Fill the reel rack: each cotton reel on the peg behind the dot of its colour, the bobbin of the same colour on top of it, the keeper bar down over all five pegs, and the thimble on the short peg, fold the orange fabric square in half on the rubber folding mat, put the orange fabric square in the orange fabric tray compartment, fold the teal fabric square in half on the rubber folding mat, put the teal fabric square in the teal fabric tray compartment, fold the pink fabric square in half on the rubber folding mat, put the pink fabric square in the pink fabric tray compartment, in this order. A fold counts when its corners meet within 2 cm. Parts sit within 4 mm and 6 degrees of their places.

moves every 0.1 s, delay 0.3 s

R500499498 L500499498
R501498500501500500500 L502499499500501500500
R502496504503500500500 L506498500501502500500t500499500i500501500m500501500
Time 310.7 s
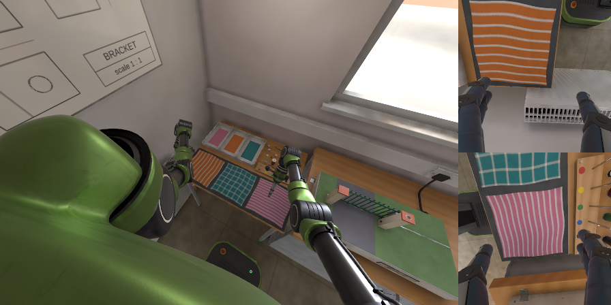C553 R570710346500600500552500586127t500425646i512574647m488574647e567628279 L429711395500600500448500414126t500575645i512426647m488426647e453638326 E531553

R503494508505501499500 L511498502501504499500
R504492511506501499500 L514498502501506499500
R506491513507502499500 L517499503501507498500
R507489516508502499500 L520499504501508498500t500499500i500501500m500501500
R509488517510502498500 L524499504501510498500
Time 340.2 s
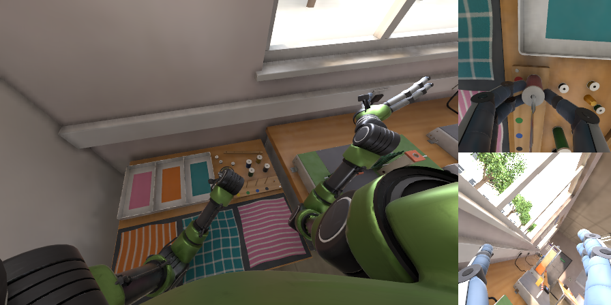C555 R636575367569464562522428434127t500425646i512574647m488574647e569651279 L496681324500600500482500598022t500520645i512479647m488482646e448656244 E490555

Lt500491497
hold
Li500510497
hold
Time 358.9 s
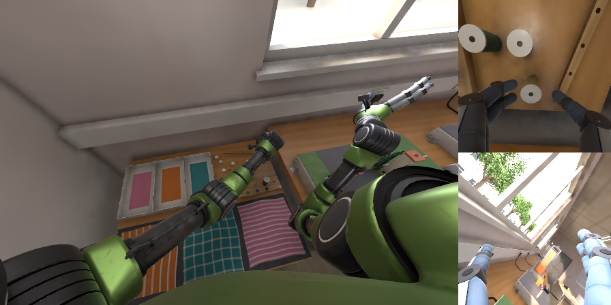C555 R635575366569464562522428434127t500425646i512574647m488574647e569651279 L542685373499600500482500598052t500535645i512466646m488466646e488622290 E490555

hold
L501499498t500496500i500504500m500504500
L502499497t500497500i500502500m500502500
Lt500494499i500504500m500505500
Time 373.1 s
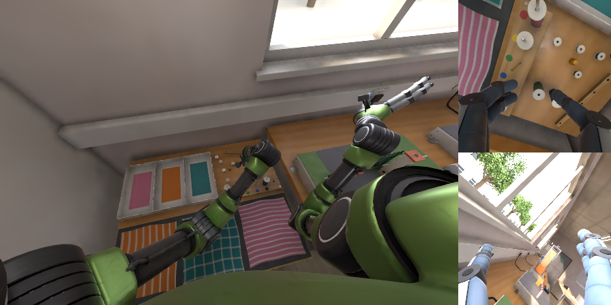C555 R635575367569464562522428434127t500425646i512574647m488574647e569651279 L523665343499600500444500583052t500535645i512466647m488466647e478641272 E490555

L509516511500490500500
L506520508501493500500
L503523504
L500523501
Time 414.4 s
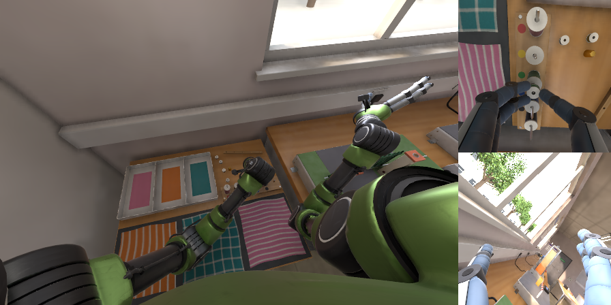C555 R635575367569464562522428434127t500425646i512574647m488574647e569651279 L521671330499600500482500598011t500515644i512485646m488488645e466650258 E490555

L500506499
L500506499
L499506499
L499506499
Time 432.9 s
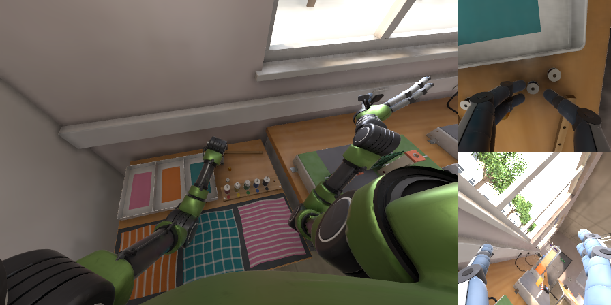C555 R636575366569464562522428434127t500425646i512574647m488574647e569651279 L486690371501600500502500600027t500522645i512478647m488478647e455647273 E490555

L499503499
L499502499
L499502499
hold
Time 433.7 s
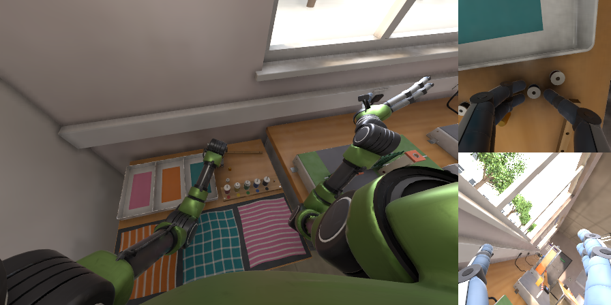C555 R636575366569464562522428434127t500425646i512574647m488574647e569651279 L486693371501600500502500600027t500522645i512478647m488478647e455648272 E490555

L499502499
L499499499
hold
hold
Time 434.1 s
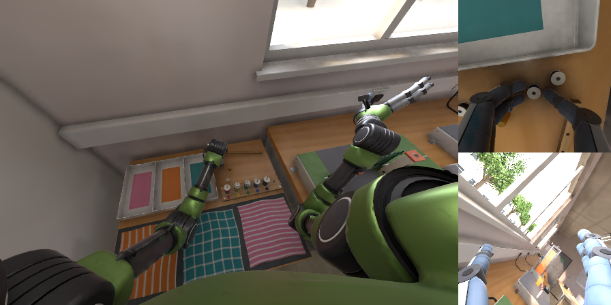C555 R636575366569464562522428434127t500425646i512574647m488574647e569651279 L486694371501600501502499600027t500522645i512478646m488478646e455648272 E490555

hold
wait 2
Lt500499500i500501500m500501500
Lt500495498i500504499m500503499
L499500499t500498500i500502500m500502500
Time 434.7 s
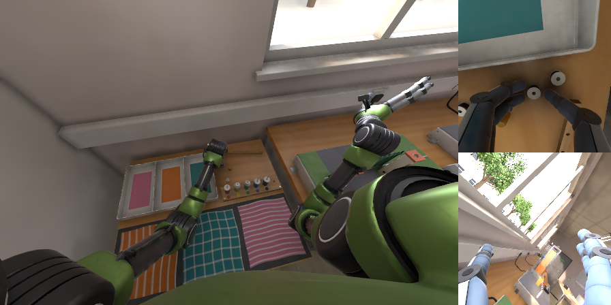C555 R636575366569464562522428434127t500425646i512574647m488574647e569651279 L486693371501600500502500600027t500522645i512479647m488478646e455648272 E490555

Lt500498500
Lt500496499i500503499m500504499
Lt500500501i500500501m500501500
Lt500497499i500503499m500503499
Lt500494498i500505499m500505499
Lt500491497i500507498m500506498
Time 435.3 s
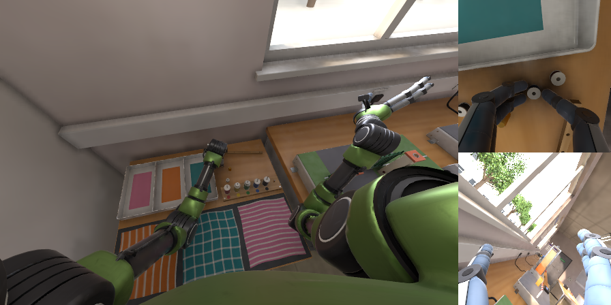C555 R636575366569464562522428434127t500425646i512574647m488574647e569651279 L485694371501600500502500600019t500518644i512482646m488482646e455648272 E490555

Lm500505499
Li500505499m500505499
hold
Li500506499
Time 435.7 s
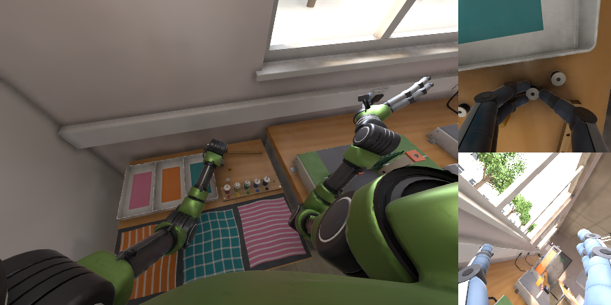C555 R636575366569464562522428434127t500425646i512574647m488574647e569651279 L485694371501600500502500600012t500514644i512485645m488485645e455648272 E490555

Lt500495498m500505498
Lt500494498
hold
hold
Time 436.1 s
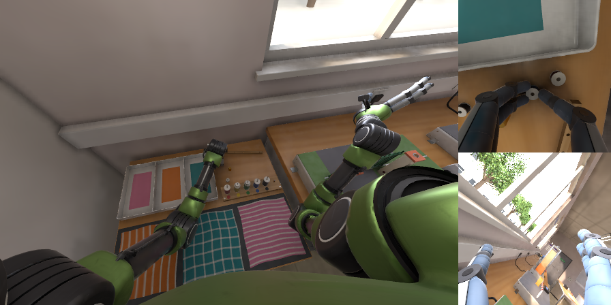C555 R636575366569464562522428434127t500425646i512574647m488574647e569651279 L485694371501600500502500600011t500514644i512486646m488485646e455648272 E490555

hold
L500494499
L500488499
L501479498
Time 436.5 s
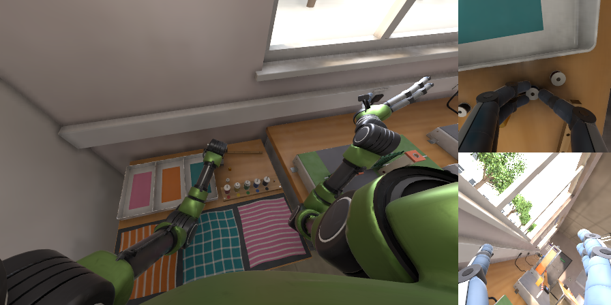C555 R636575366569464562522428434127t500425646i512574647m488574647e569651279 L485694371501600500502500600011t500514644i512486646m488486645e455648272 E490555

L503472496
L510467491
L517465486500499500500
L524468480500497501500
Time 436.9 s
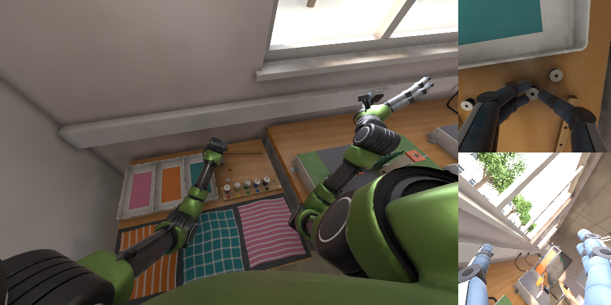C555 R636575366569464562522428434127t500425646i512574647m488574647e569651279 L486688370501600501502499600011t500514644i512486646m488486645e455648273 E490555

L529473476499496501500
L532478473499495500500
L534480473499495500500
L534481473500495500500
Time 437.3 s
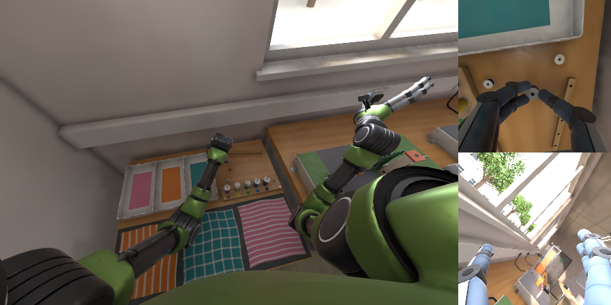C555 R636575366569464562522428434127t500425646i512574647m488574647e569651279 L492677366500600501500499600011t500514644i512486646m488485645e458647272 E490555

L534481473500495500500i500506498m500505499
L534482473500494500500
L535483472500494500500
L535486471500495500500
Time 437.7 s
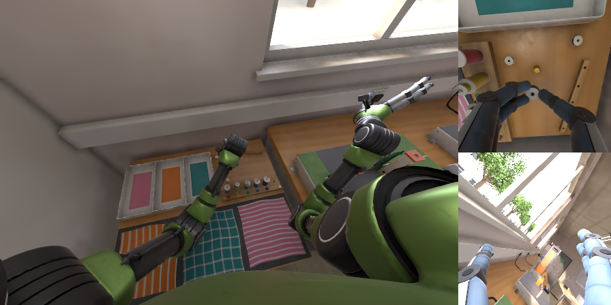C555 R635575366569464562522428434127t500425646i512574647m488574647e569651279 L506670355500600501493499600011t500514644i512486646m488485645e464647270 E490555

L535489470499495500500
L534494470499496500500
L534497470499496500500
L531499472
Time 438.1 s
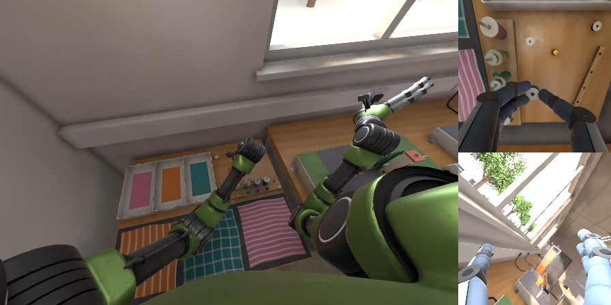C555 R635575366569464562522428434127t500425646i512574647m488574647e569651279 L519665345500600501487499599011t500514644i512486646m488485646e470646268 E490555

L526500476
L518504483
L510508489
L504507494
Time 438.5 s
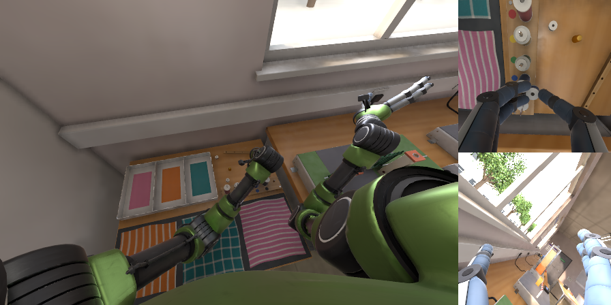C555 R635575366569464562522428434127t500425646i512574647m488574647e569651279 L530664336500600500483500599011t500514644i512486646m488485646e475645266 E490555

hold
hold
hold
hold
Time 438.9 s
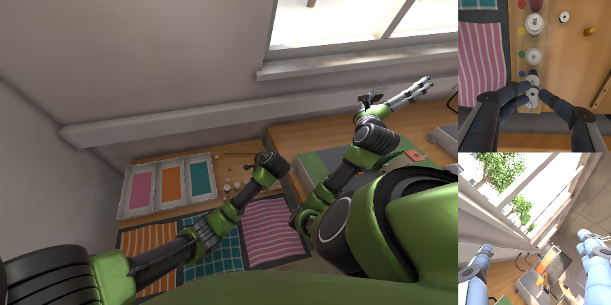C555 R635575367569464562522428434127t500425646i512574647m488574647e569651279 L533666333499600500483500599011t500514644i512486646m488485646e476645265 E490555

L499500499t500495499i500507497m500506498
L500502499
L500504498
L500505498
L499506499t500493498
L499506499
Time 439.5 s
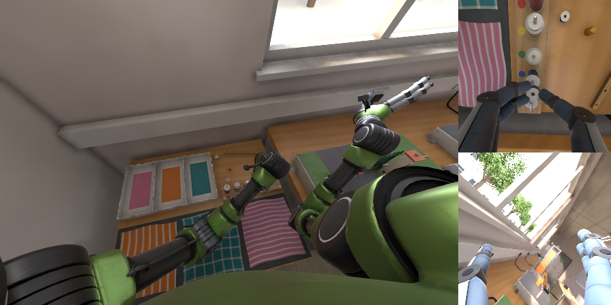C555 R635575367569464562522428434127t500425646i512574647m488574647e569651279 L533667333500600500483500599011t500515644i512487646m488486646e476645264 E490555

L499506499
L499506499
L499506499
L499506499
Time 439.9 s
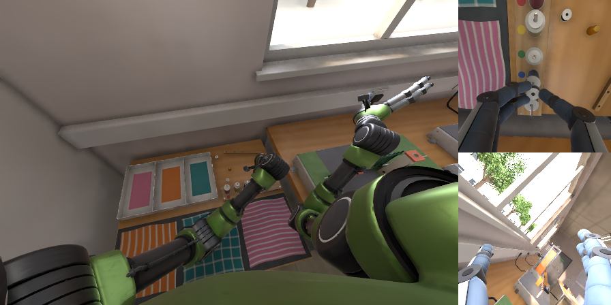C555 R635575367569464562522428434127t500425646i512574647m488574647e569651279 L533669333500600500483500599011t500514645i512487645m488486646e475645264 E490555

L499507499501500500500
L500507499
L500507499
L500506499
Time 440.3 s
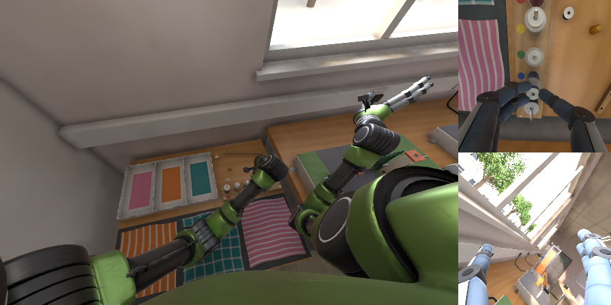C555 R635575367569464562522428434127t500425646i512574647m488574647e569651279 L533671333500600500483500599010t500514645i512487645m488486646e475646263 E490555

L499506499t500496499i500503499m500503499
L499506499
L499505499
hold
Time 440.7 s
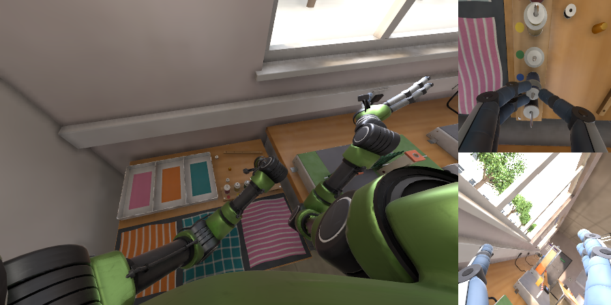C555 R635575367569464562522428434127t500425646i512574647m488574647e569651279 L533674333499600500483500599011t500514645i512487646m488486646e474646263 E490555

L499499499t500495498i500505499m500504499
Lt500494498
hold
Li500505498m500505498
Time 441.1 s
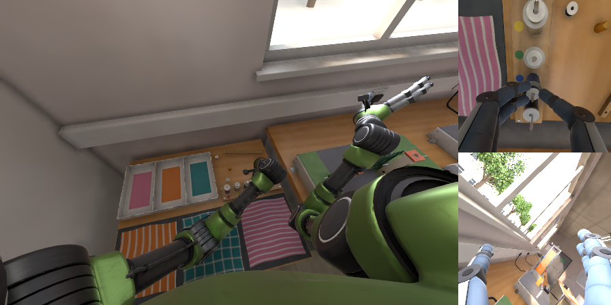C555 R635575367569464562522428434127t500425646i512574647m488574647e569651279 L533675333500600500483500599011t500514645i512486646m488486646e474647262 E490555

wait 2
Lt500495498i500504499m500504499
Lt500498500i500501500m500501500
Lt500501500i500499500m500499500
Lt500502500i500498500m500498500
Lt500503500i500497500m500497500
Lt500504500i500496500m500496500
Lt500508500i500492500m500492500
Li500491500m500494500
Li500491500
Li500497500
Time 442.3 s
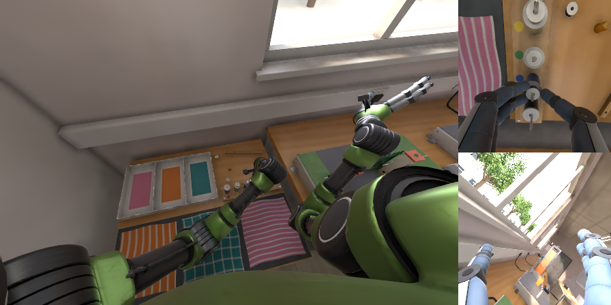C555 R635575367569464562522428434127t500425646i512574647m488574647e569651279 L533675333499600500483500599019t500519645i512483646m488482646e473647262 E490555

L500498499t500501500
L499491499i500502500
L499482499
L499475500
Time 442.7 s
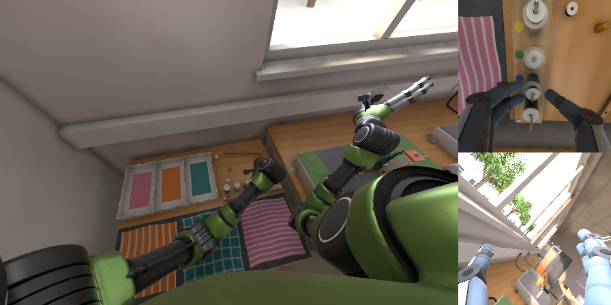C555 R635575367569464562522428434127t500425646i512574647m488574647e569651279 L533675333499600500483500599031t500524645i512474646m488477646e473647262 E490555

L499474499
L499481499
hold
hold
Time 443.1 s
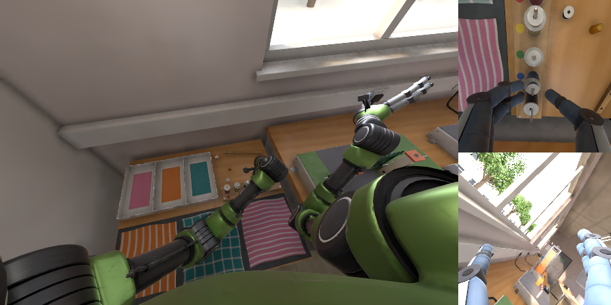C555 R635575367569464562522428434127t500425646i512574647m488574647e569651279 L533669333500600500483500599031t500525645i512476646m488477646e475645264 E490555

hold
hold
L495499503
L490499507
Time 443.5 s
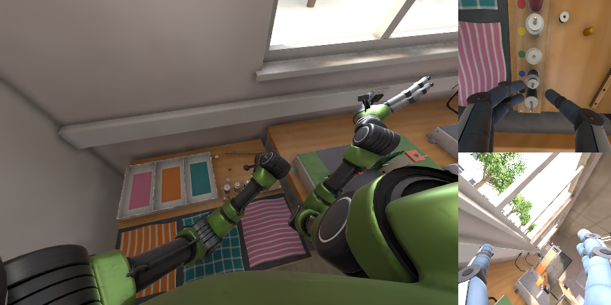C555 R635575367569464562522428434127t500425646i512574647m488574647e569651279 L533666333500600500483500599031t500525645i512476646m488477646e476645264 E490555

L483499513
L478500518i500499500
L471500524500499500500t500497499i500502500m500502500
L466502527500498500500t500499500i500501500m500500501
L464504529500498500500t500498500m500501500
